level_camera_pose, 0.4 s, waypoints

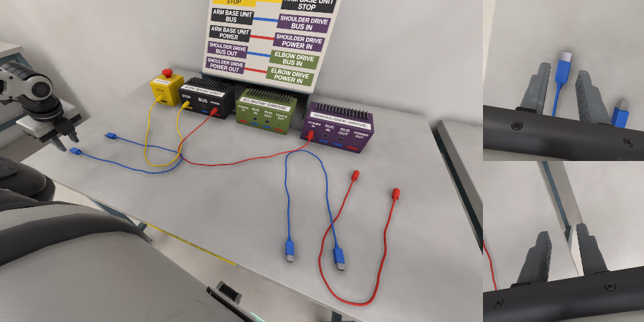R 510 255 49, 17 94 29, 87 0 -50, 30. L -521 382 408, -32 94 12, 35 0 94, 30. Base. Head 30 49. Camera 427, 0 75 66, 100 0 0
R628564262517594529587500450030 L370595352468594512535500594030 B500500500 E500500

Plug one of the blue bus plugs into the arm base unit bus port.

L370603352468594512535500594030
